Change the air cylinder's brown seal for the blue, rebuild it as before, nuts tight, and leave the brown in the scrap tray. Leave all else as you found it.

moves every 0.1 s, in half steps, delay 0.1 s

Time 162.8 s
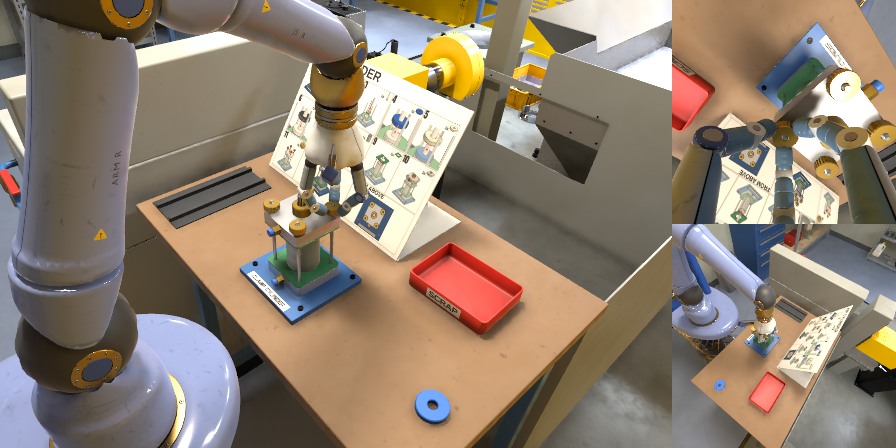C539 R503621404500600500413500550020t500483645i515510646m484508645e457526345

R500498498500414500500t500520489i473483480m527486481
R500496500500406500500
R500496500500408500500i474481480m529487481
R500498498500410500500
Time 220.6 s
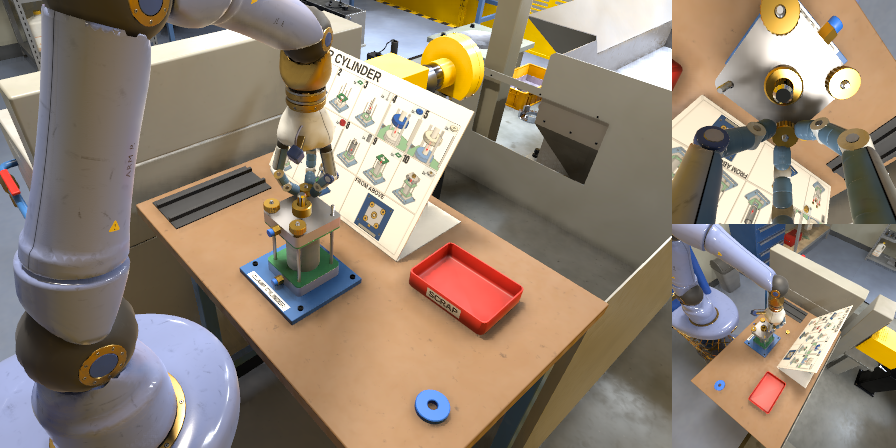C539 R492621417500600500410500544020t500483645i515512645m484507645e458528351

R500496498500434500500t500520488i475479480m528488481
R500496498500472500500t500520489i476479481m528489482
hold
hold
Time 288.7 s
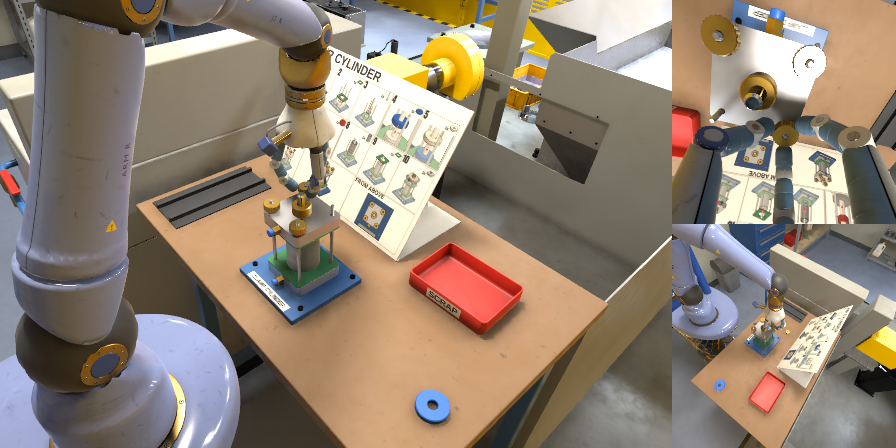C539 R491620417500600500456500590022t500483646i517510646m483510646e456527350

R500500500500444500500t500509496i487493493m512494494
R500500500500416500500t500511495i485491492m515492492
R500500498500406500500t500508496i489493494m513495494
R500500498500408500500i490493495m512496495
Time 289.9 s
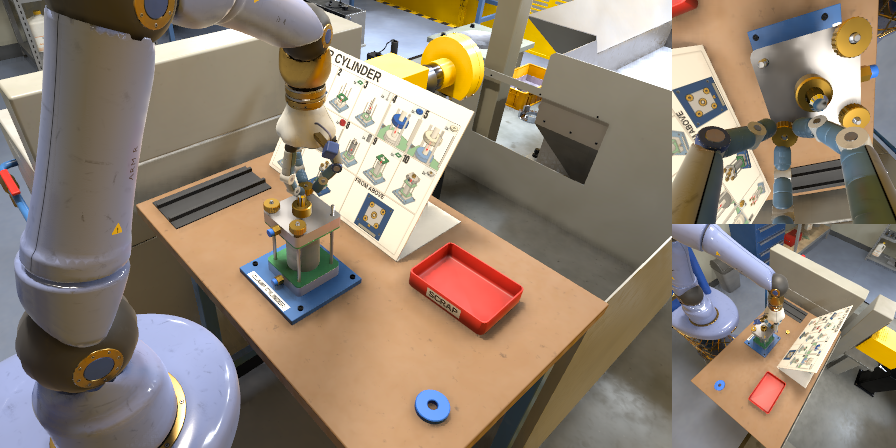C539 R492620417500600500400500506020t500483646i516509646m482508646e458528349

R500500500500500500500
hold
hold
hold
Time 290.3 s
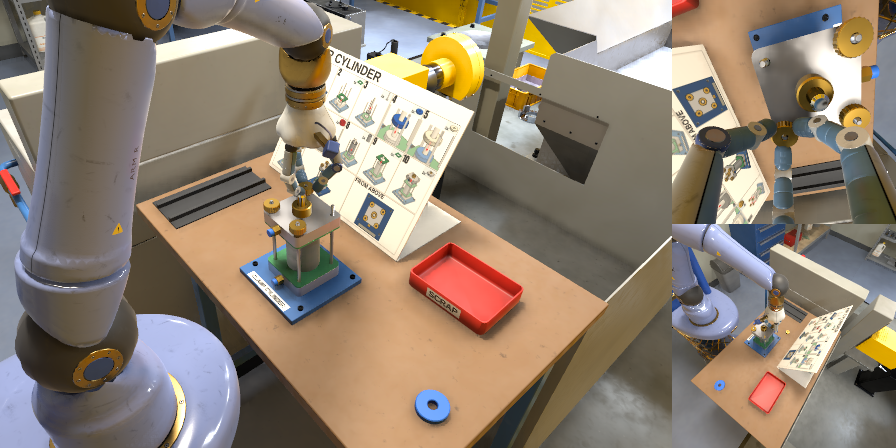C539 R492620417500600500400500506020t500483646i516509646m483509646e459528349

Rt500506497i492495496m510497496
Rt500501500i499499500m502499500
Rt500499500i501500500m499500500
Rt500499500i501501500m499501500
R500500498t500498499i501501499m499501499
Rt500498500i502501500m498502500
Rt500496500i503502500m497503500
Rt500497500
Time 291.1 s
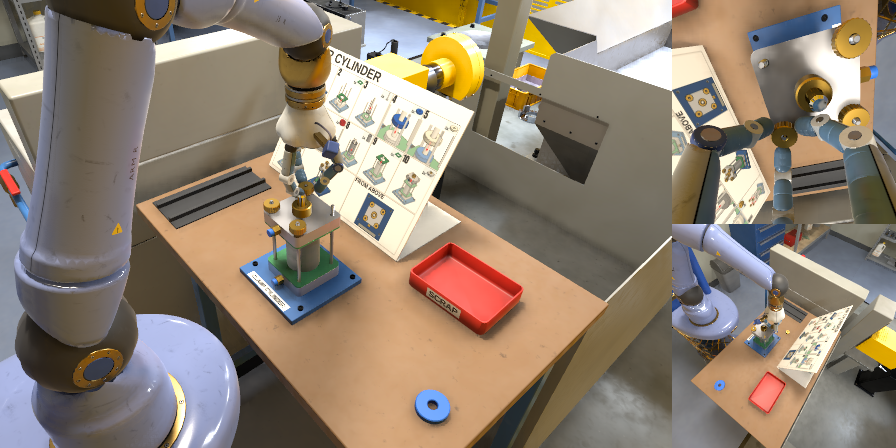C539 R492620417500600500400500506028t500479646i519511646m479511646e458528349

Rt500497500m499501500
Rt500497500i502501500
R500500500500516500500t500498501
R500500502500550500500t500498501i501501501m499501501
R500500502500580500500
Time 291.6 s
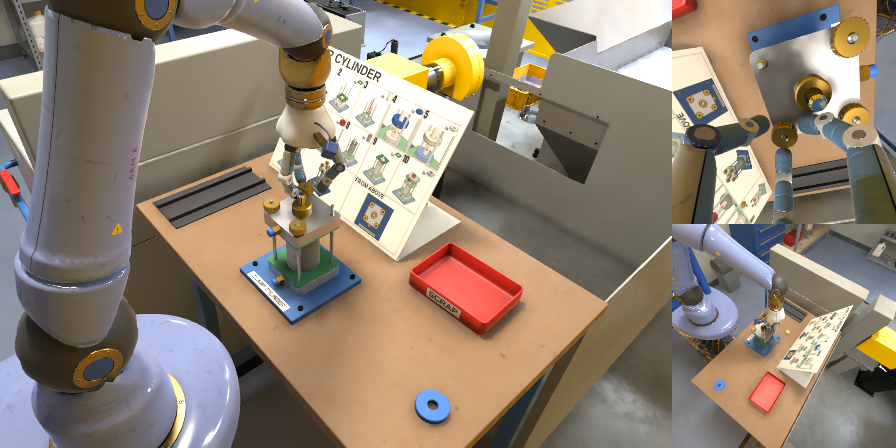C539 R492620417500600500401500517034t500475646i522512646m478512646e458528350

R500500500500592500500
R500500498500594500500
R500500498500592500500
R500500500500574500500
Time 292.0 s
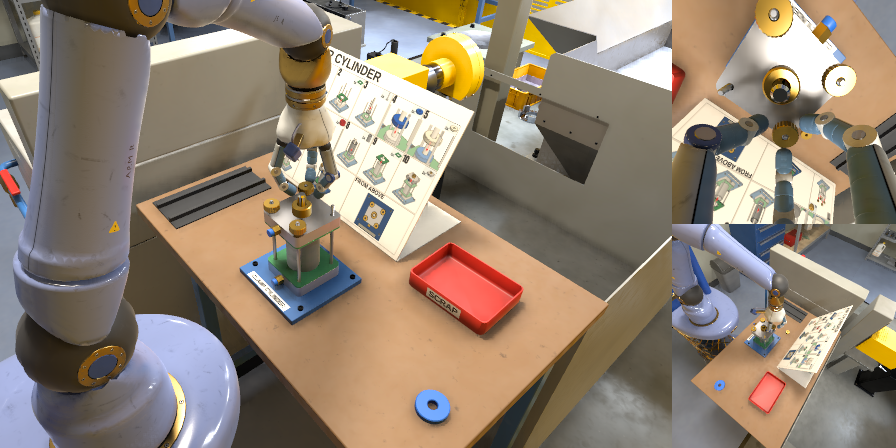C539 R492621417500600500435500576036t500474647i522513647m477513647e457528350

R500498500500540500500
hold
hold
R500500500t500502500i498499500m502499500
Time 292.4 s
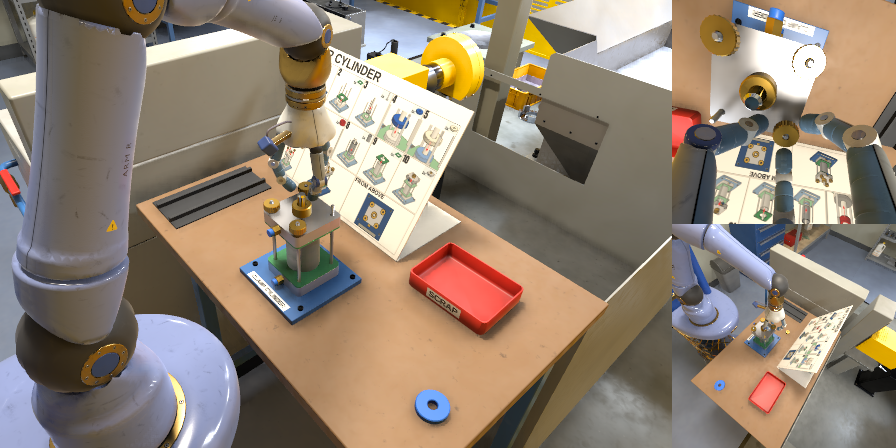C539 R492620417500600500457500590036t500474647i522513647m477513647e456527351

Rt500505500i495497500m505497500
Rt500505500
Rt500502499i497498498m504498498
Rt500513494i484491491m517491491
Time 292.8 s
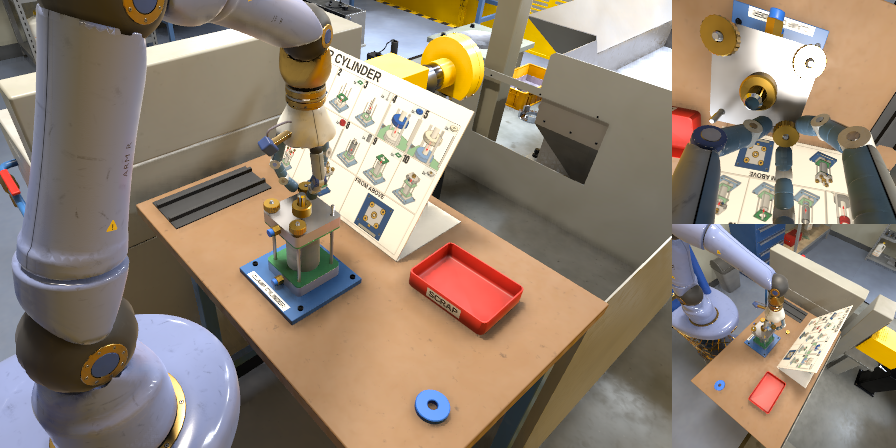C539 R492620417500600500457500590026t500479646i518511647m481511647e456527351

Rt500522489i473484482m527484482
Rt500527483i465480472m535480472
Rt500527483i464480471m535480471
R500498500500498500500t500525485i467481474m534481474
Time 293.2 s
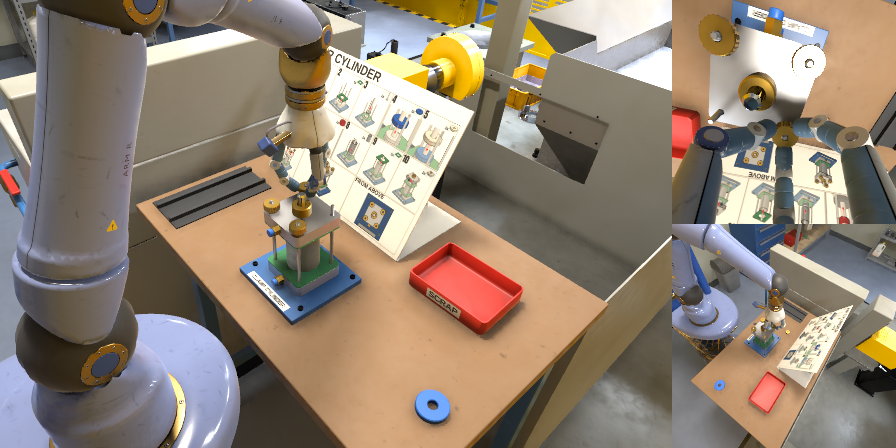C539 R491621417500600500457500590019t500484644i516509645m484510645e456528351

R500498500500468500500t500523486i468482475m532481475
R500498500500432500500t500522488i470483478m530481478
R500498500500412500500t500516492i476487485m524485485
R500498500500406500500t500518490i474486483m526484482
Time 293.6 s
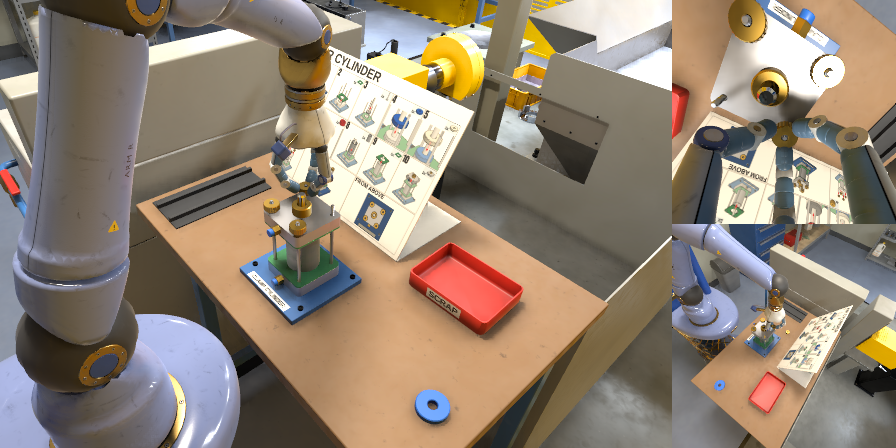C539 R491621417500600500423500564020t500483645i515509645m484509645e457528350

R500498500500408500500t500520489i473485481m528484480
R500498498500412500500t500521488m529483479
R500498498500440500500t500520489m528484480
Ri474485482m528485481
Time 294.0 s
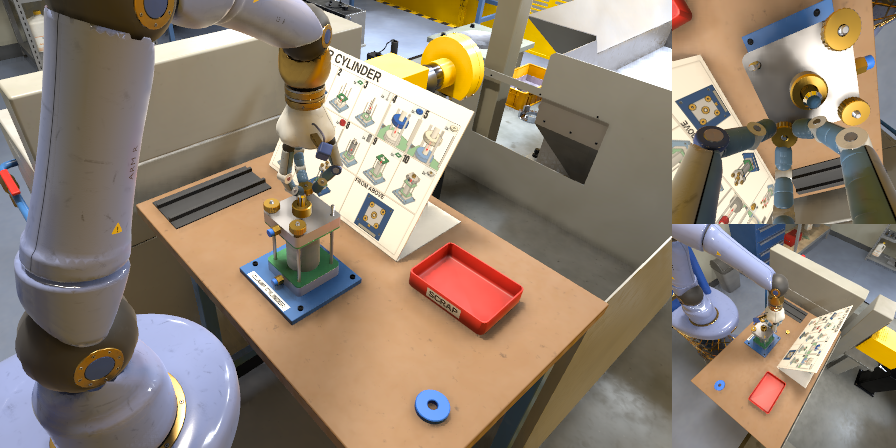C539 R492621417500600500400500509020t500483645i515509645m483509646e458528349

R500498498500496500500
Rt500519490i475485484m527485482
Rt500516491i479487486m524487485
Rt500507497i491494495m511494495
Rt500499500i500500499m500500501
Rt500499500i501501500m499501500
R500498500t500499500i501501500
Rt500498500i501501500m499501499
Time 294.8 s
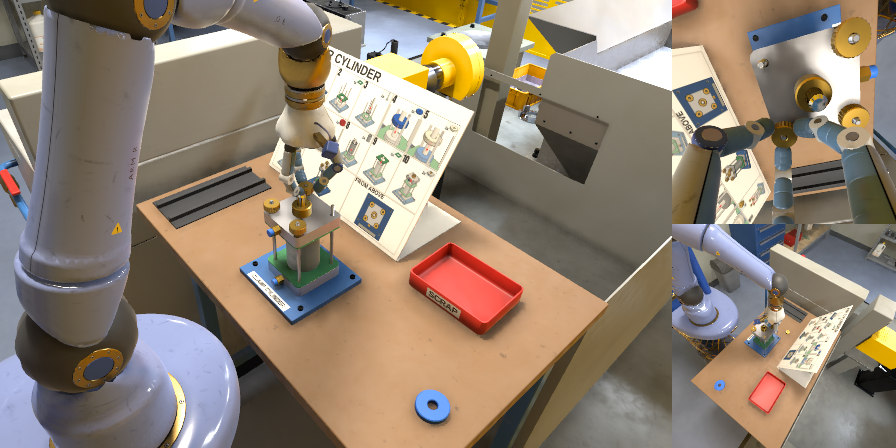C539 R492620417500600500400500507025t500480645i517510646m481510646e458528349

Rt500497500i502501500m498501499
hold
Ri502501500
Rt500498500i503501500m499501500
R500500500500502500500t500497501i503501501m499501501
R500500500500532500500i503501501m499501501
R500500500500568500500t500498501m499501501
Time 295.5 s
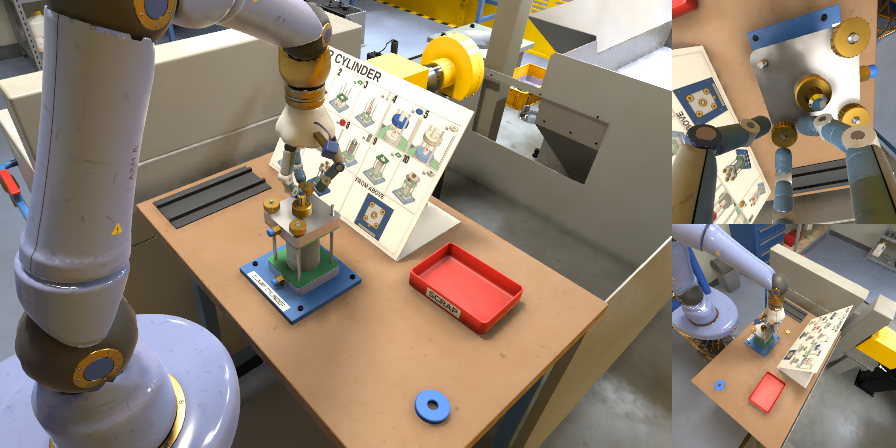C539 R492620417500600500401500511033t500476646i521512646m478512646e458528349

R500500500500588500500
R500500500500594500500
R500500500500594500500
R500498500500588500500
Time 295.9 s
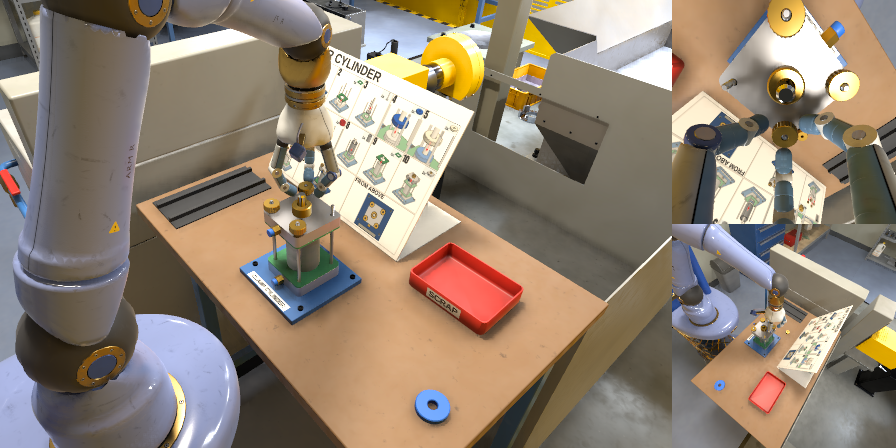C539 R491620417500600500428500570035t500475646i522513646m478513647e457528350

R500498500500558500500
hold
hold
R500500500500500500500t500501500i499499500m502499500
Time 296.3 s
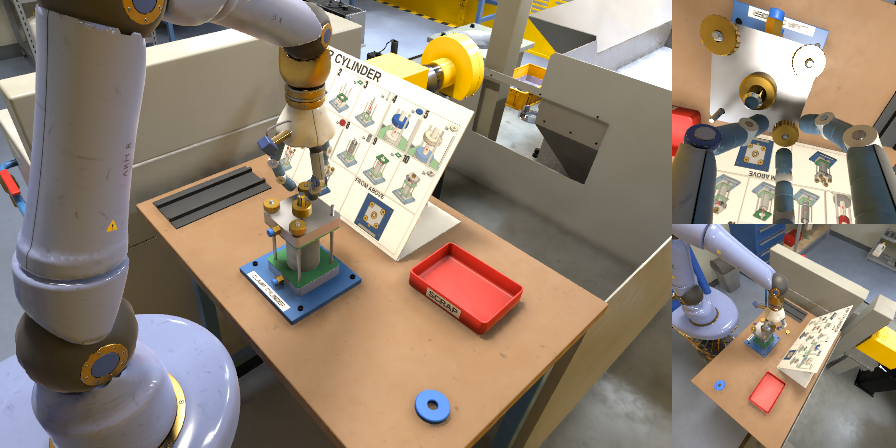C539 R491620417500600500456500590035t500475646i522513646m478513647e456527351

Rt500505500i496498500m505498500
hold
Rt500505500i496498500m504498500
Rt500507497i491495496m510494496
Rt500517492i478487487m522487487
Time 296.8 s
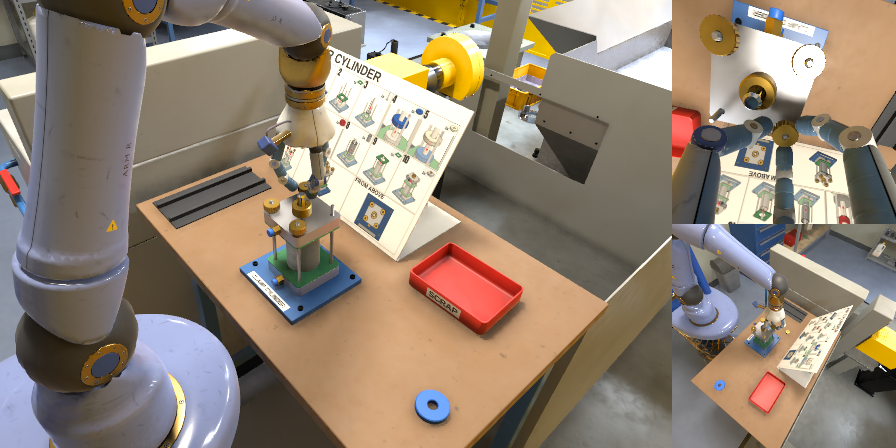C539 R491620417500600500457500590025t500480646i518511647m482511647e456527351

R500500500500498500500t500521488i472484481m527484481
R500498498500468500500t500513493i480489488m519489488
R502496498500432500500t500511495i483491491m516491491
R502496498500412500500t500512494i482489489m519491489
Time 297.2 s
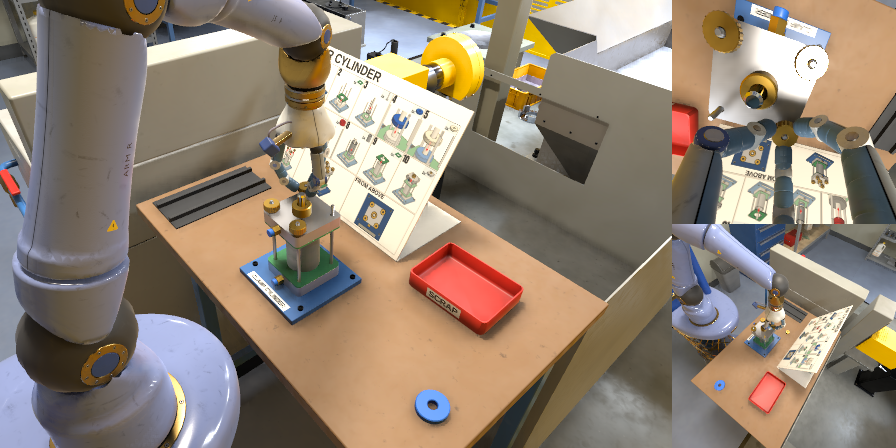C539 R491620417500600500442500581020t500483645i516510646m484508646e457528350

R500496498500406500500t500515492i478486486m523489486
R500496498500408500500i479486486
R500494498500412500500m523490486
R500494498500442500500i480487487
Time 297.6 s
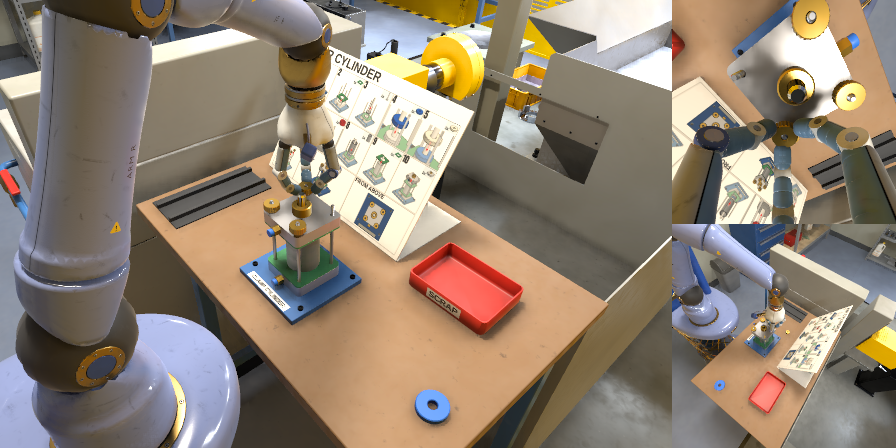C539 R492620417500600500403500525020t500483645i516510646m483508646e458528349

R500494498500478500500
hold
hold
R500498498500500500500t500514493m524491486
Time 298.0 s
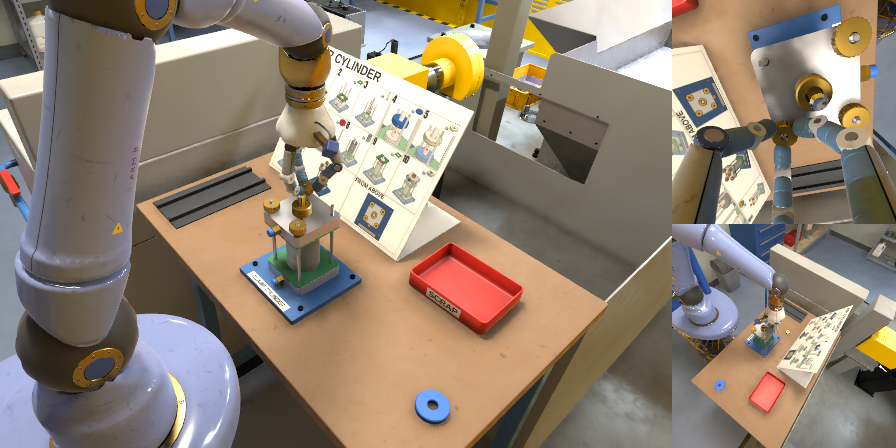C539 R492620417500600500400500507020t500483645i516509646m483508646e458528349

hold
R500498498
hold
R500498498500500500500
